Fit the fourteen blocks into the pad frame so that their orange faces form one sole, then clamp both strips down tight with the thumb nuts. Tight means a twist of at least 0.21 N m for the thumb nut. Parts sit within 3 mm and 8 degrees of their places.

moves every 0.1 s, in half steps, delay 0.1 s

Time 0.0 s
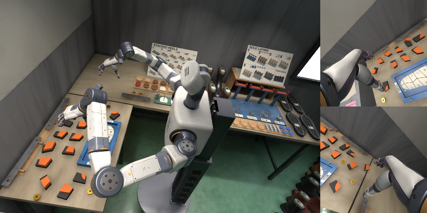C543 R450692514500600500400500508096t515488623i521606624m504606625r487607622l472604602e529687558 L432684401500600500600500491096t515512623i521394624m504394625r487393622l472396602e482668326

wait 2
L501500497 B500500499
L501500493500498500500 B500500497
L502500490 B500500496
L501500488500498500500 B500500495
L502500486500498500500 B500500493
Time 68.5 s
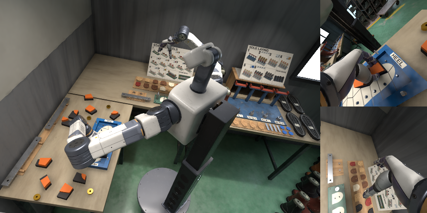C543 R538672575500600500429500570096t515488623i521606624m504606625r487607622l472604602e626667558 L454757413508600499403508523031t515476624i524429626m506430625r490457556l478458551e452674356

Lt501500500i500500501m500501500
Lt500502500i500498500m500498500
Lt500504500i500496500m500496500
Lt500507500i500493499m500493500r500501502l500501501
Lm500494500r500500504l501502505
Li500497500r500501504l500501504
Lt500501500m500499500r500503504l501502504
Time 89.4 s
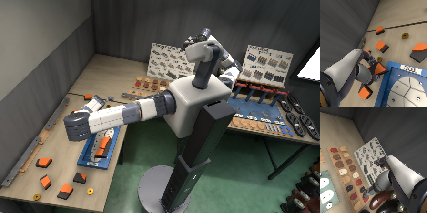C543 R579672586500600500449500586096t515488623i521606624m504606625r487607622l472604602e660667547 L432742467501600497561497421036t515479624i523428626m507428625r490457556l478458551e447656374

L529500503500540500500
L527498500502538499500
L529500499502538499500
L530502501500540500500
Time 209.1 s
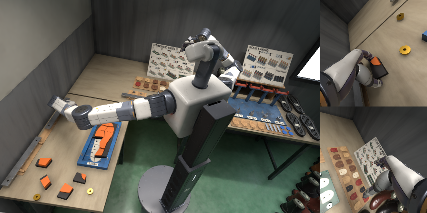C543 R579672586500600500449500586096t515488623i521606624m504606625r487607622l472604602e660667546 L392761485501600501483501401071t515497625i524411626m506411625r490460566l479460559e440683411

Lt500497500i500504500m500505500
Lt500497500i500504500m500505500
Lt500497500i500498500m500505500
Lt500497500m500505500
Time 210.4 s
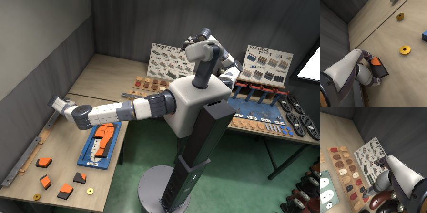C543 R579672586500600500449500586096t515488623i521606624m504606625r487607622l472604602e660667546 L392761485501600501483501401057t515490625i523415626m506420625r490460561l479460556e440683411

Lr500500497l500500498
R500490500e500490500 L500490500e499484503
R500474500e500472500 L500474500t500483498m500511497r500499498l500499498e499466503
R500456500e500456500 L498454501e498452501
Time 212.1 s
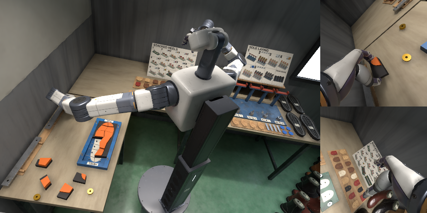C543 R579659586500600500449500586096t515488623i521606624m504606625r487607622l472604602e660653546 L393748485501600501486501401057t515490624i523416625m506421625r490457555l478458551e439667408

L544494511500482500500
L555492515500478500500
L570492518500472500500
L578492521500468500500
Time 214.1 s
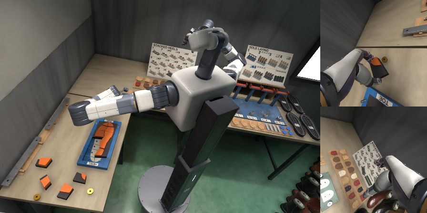C543 R579658586500600500449500586096t515488623i521606624m504606625r487607622l472604602e660653546 L449744499500600501561501420057t515490624i524416625m506421625r490457556l478458551e440668403

B500500502
B500500508
B500500519
B500500531
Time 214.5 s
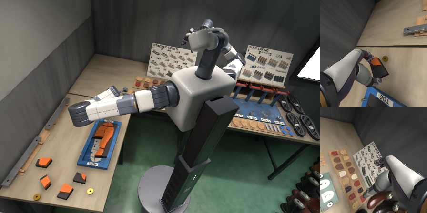C543 R575659586500600500447500585096t515488623i521606624m504606625r487607622l472604602e657653549 L447743496500600501563501422057t515490624i524416625m506421625r490457556l478458551e441668399

B500500542
B500500551
B500500558
B500500566
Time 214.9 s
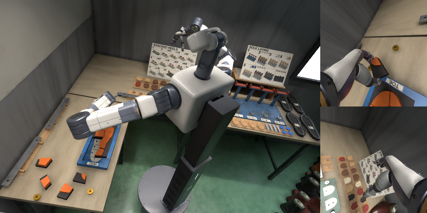C543 R555659585500600500437500578096t515488623i521606624m504606625r487607622l472604602e645653556 L440744479500600501572501430057t515490624i524416625m506421625r490457556l478458551e445668386

B500500572
B500500575
B500500578
B500500578
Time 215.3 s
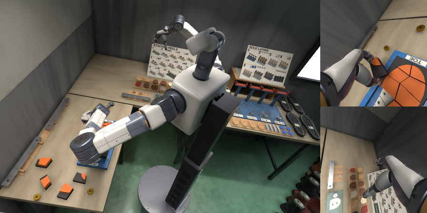C543 R518659574501600500420500560096t515488623i521606624m504606625r487607622l472604602e608653569 L432744443500600501587501450057t515490624i524416625m506421625r490457556l478458551e462668351

B500500577
B500500574
B500500569
B500500564
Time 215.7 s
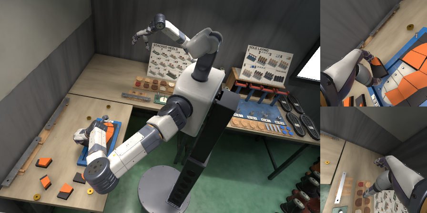C543 R487658557501600500408500540096t515488623i521606624m504606625r487607622l472604602e576653573 L433744410500600501596501471057t515490624i524416625m506421625r490457556l478458551e482668327

B500500556
B500500547
B500500537
B500500526
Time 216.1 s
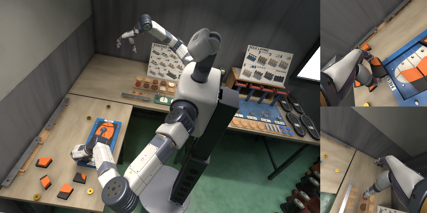C543 R469658542500600501403500526096t515488623i521606624m504606625r487607622l472604602e555653571 L437744388500600501599501486057t515490624i524416625m506421625r490457556l478458551e499668314

B500500515
hold
Lt499482498i501506500m499511497
hold
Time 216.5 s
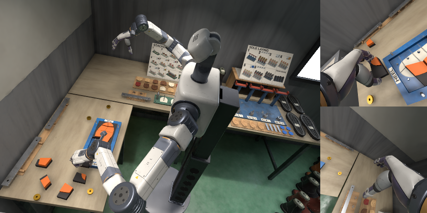C543 R466658539500600501403500523096t515488623i521606624m504606625r487607622l472604602e551653570 L439744385500600501599501488057t515490624i524416625m506421625r490457556l478458551e502668312

hold
hold
L504500503
L508500507
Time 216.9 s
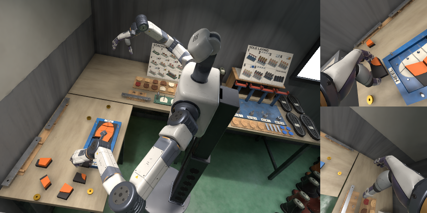C543 R466658539500600500403500524096t515488623i521606624m504606625r487607622l472604602e551653570 L439744385500600501599501488057t514490624i525416625m506421625r490457556l478458551e502668312

L515500512t502482498
L520500517500498500500
L529500526498498501500
L536500531498496501500
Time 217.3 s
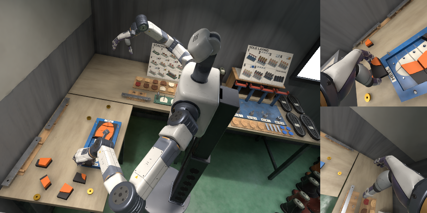C543 R466658539500600500403500524096t515488623i521606624m504606625r487607622l472604602e551653570 L443744389499600501599501489057t515490624i525416625m506421625r490457556l478458551e501670313

L543502536
L549506538498496501500
L545512536
L538516530
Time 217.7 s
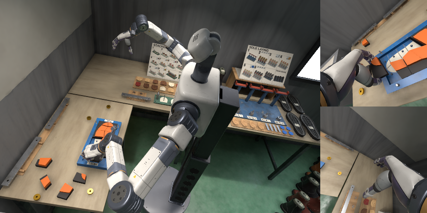C543 R466658539500600500403500524096t515488623i521606624m504606625r487607622l472604602e551653570 L452745396498600500600502492057t515490624i525416625m506421625r490457555l478458551e500675316

L522524518499498498500
L511526508
L503522501
L500514500
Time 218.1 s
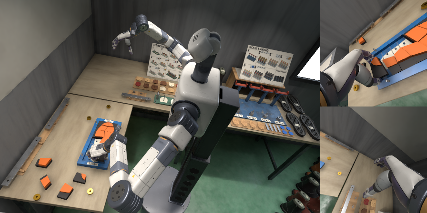C543 R466658539500600500403500524096t515488623i521606624m504606625r487607622l472604602e551653570 L455750398499600499600501493057t515490624i525416625m506421625r490457556l478458551e500679319

hold
L500502500
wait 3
L500502500i499506500
L499504503503500501500
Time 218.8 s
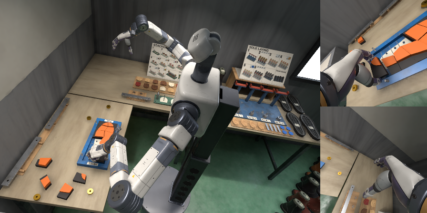C543 R466658539500600500403500524096t515488623i521606624m504606625r487607622l472604602e551653570 L455751398499600499600501493057t515490624i525416625m506421625r490457556l478458551e500679319

L499508503
L498508501
L500508500
L500508500
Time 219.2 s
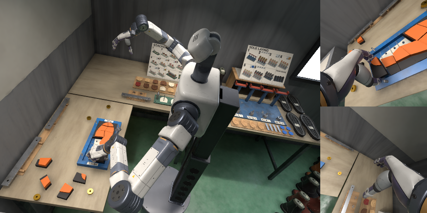C543 R466658539500600500403500524096t515488623i521606624m504606625r487607622l472604602e551653570 L455752399499600500600501493057t515490624i524416625m505421625r490457556l478458551e500680319

L501508502
L501508502e495498503
L501506502
hold
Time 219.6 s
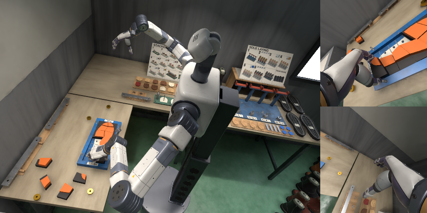C543 R466658539500600500403500524096t515488623i521606624m504606625r487607622l472604602e551653570 L455754399499600500600501493057t515490624i524416625m505421625r490457555l478458551e499680320

hold
L500500500
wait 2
L500500500500502500500
L500500500500504500500
L499502498
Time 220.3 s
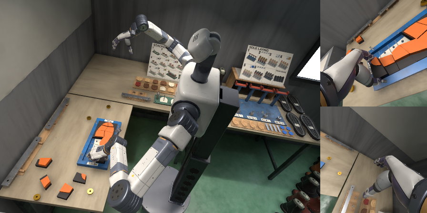C543 R466658539500600500403500524096t515488623i521606624m504606625r487607622l472604602e551653570 L455754399499600500600501492057t515490624i524416625m505421625r490457555l478458551e499680319

hold
L500504500
L501506502
L501506502
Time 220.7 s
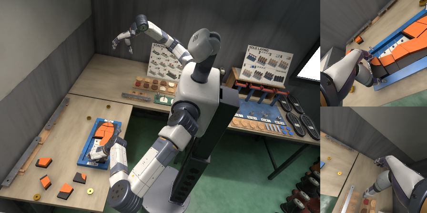C543 R466658539500600500403500524096t515488623i521606624m504606625r487607622l472604602e551653570 L455755399499600500600501491057t515490624i524416625m505421625r490457556l478458551e500681320

L500506500
L502506499
L502506499
L501504502
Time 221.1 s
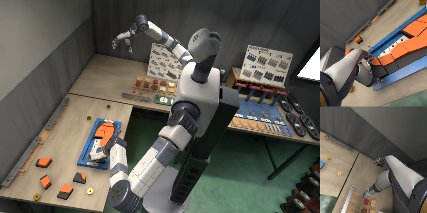C543 R466658539500600500403500524096t515488623i521606624m504606625r487607622l472604602e551653570 L455756399499600500600501491057t515490624i524416625m505421625r490457556l478458551e500681320

hold
L500502500
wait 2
Lt500491500i500503500m500506499
Lt499500500i500500501m500501500
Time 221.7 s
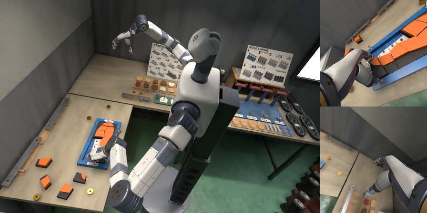C543 R466658539500600500403500524096t515488623i521606624m504606625r487607622l472604602e551653570 L455756399499600500600501491057t515490624i524416625m505421625r490457556l478458551e500681320

Lt500502500i500498500m500498500
Lt500504500i500496500m500496500
Lt500507500i500492500m500490500r500501502l500501501
Lt500508500i500494500m500490500r501504504l501502505
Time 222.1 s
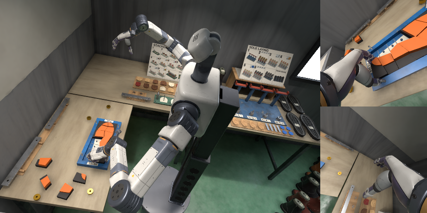C543 R466658539500600500403500524096t515488623i521606624m504606625r487607622l472604602e551653570 L455756399499600500600501491066t515494624i524410626m505415625r490457556l478459551e500681320

L500500500i500499500m501494500r500501505l501501504
L500500500t500504500r500501503l501502504
Lt500501500r500499504l500501504
Lt500498500l500501504
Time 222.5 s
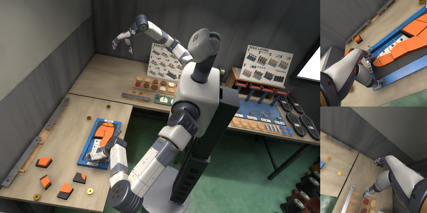C543 R466658539500600500403500524096t515488623i521606624m504606625r487607622l472604602e551653570 L455756399499600500600501491076t515500624i524409626m506409625r490459561l479461557e500681320

Lt500497500r500499503
Lt500497500r500500502
hold
Lt500499500i500498500r500501502
L500494500t500495500i500501500m500503500r500501501
L500486500t500488500i500505500m500506499r500500498l501499498
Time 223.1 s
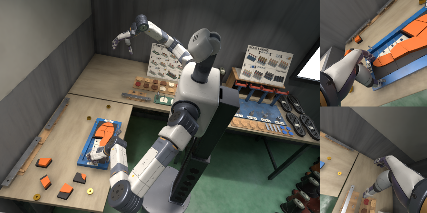C543 R466658539500600500403500524096t515488623i521606624m504606625r487607622l472604602e551653570 L455756399499600500600501491073t515497624i524408626m506409625r490459566l478461559e500681320

L500474500t501482500i499509500m500509499r500500497l501499497
L496464500t500504500i500499500m500498500r500500501l500500501
L481460498r500500502l500500502
L460462496r500500502l500500502
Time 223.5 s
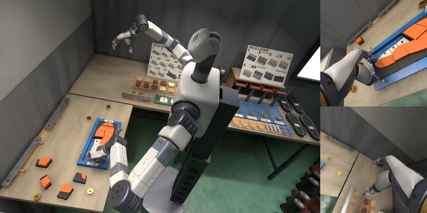C543 R466658539500600500403500524096t515488623i521606624m504606625r487607622l472604602e551653570 L454750399499600500600501491061t515489625i523412626m506413625r490460565l479461558e499678318

L434474493m500498500
L414488490500498500500t500502500
L407496489e473490518
L406496487500498500500
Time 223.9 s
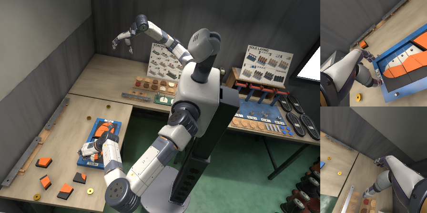C543 R466658539500600500403500524096t515488623i521606624m504606625r487607622l472604602e551653570 L440746397499600500600501492072t515496625i524410626m506410625r490459566l479461559e495676321

L409496488500498500500
L411498489500498500500
L411498489500498500500
L408498491
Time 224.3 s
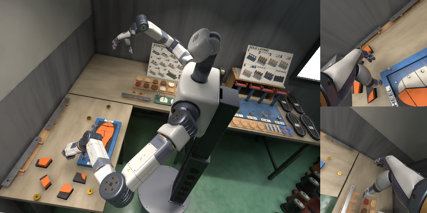C543 R466658539500600501403500524096t515488623i521606624m504606625r487607622l472604602e551653570 L421746395500600500600500493072t515497625i524410626m506410625r490459566l479461559e490676326

L405498490501498502500e465496538
L406500487500496500500
L406502487
L408504491
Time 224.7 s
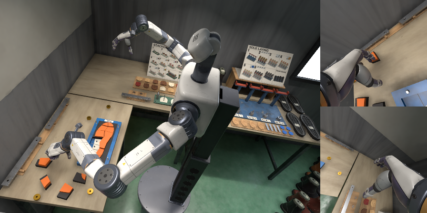C543 R466658539500600501403500524096t515488623i521606624m504606625r487607622l472604602e551653570 L402745392501600500600499495072t515497625i524410626m506410625r490459566l479461559e482675335

L415506492499498503500
L428512491
L453522495
L476530497
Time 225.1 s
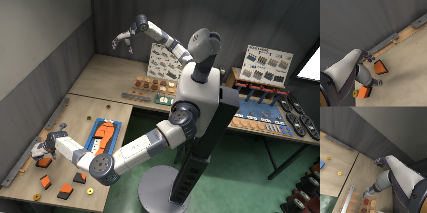C543 R466658539500600501403500524096t515488623i521606624m504606625r487607622l472604602e551653570 L387747391500600500600500495072t515497625i524410626m506410625r490459566l479461559e477676343

L491528500
L497520499
hold
hold
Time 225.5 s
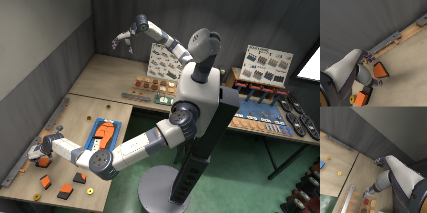C543 R466658539500600500403500524096t515488623i521606624m504606625r487607622l472604602e551653570 L384752391500600500600500495072t515497625i524410626m506410625r490459566l479461559e476678348

hold
hold
L502502499t500496500i500503500m500505500
hold
L500506500t500496500i500503500
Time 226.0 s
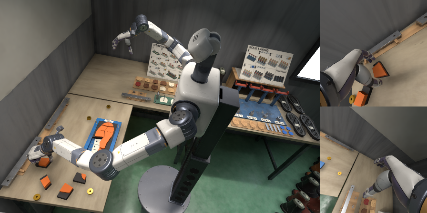C543 R466658539500600500403500524096t515488623i521606624m504606625r487607622l472604602e551653570 L384752390500600500600500496066t515494625i524412626m506414625r490459566l479461559e476679348

L500508500t500501500i500498500m500500501
L500510500t500496500i500501500m500502500
L502510499t500498500i500503500m500501500
L503510501t500495500i500502500m500503499
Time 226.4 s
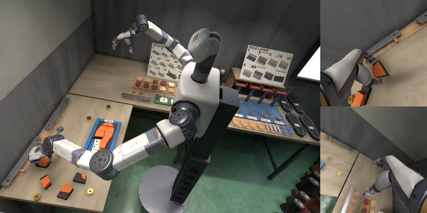C543 R466658539500600500403500524096t515488623i521606624m504606625r487607622l472604602e551653570 L384754390500600500600500496063t515492625i524412626m506415625r490459566l479461559e476679349

L500510500t500501500i500502500m500499500
L500512500t500501500
L500512500
L501510502
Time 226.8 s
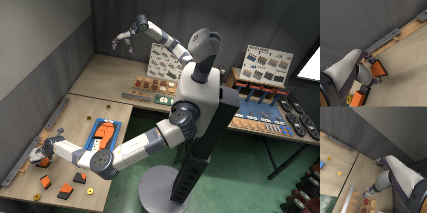C543 R466658539500600500403500524096t515488623i521606624m504606625r487607622l472604602e551653570 L384756390500600500600500496061t515491625i524415626m506415625r490459566l479461559e477680350

hold
L500504500
hold
hold
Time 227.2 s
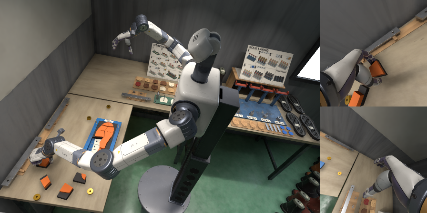C543 R466658539500600500403500524096t515488623i521606624m504606625r487607622l472604602e551653570 L384758390500600500600500496061t515491625i524415626m506415625r490459566l479461559e477681350

hold
Lt500496500i500503500m500505500
hold
Lt500496500i500504500m500505500
Lt500496500i500504500m500505500
Lt500496500i500505500m500505500
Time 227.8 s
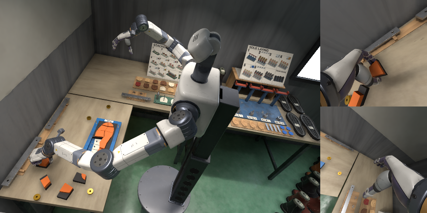C543 R466658539500600500403500524096t515488623i521606624m504606625r487607622l472604602e551653570 L384757390500600500600500496053t515487625i524419626m506420625r490459566l479461559e477681350

Lt500496500i500505500m500505500
Lt500496500i500502500m500505500
Lt500496500m500505500
Lt500499500i500502500m500501500
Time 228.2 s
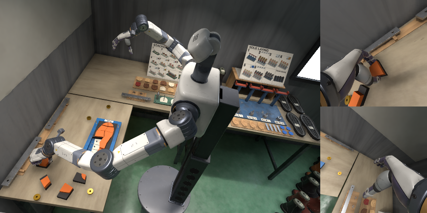C543 R466658539500600500403500524096t515488623i521606624m504606625r487607622l472604602e551653570 L384757390500600500600500496044t515483625i524423626m506426626r490459566l479461559e477681350

Lt500493499i500506499m500503499r500500499l500500499
Lt501486498i499509499m500506498r500500497l500500497
Lt501482496i499510498m500508497
Lr500500497l501499497
Lt501482496i499511498m499509497r500500497
